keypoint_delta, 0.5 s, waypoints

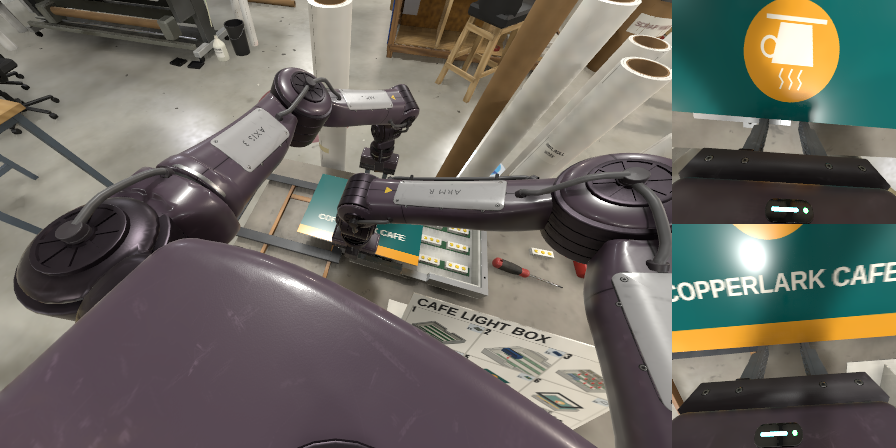R 50 603 251, 3 100 9, 95 0 -30, 45. L 130 604 504, -3 100 -9, -95 0 30, 42. Base. Head 32 60. Camera 1572, 0 87 49, 100 0 0

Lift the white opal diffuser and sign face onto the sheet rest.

R501499502505499500496499503 L501499499499500497499501497 B479506500 E499500
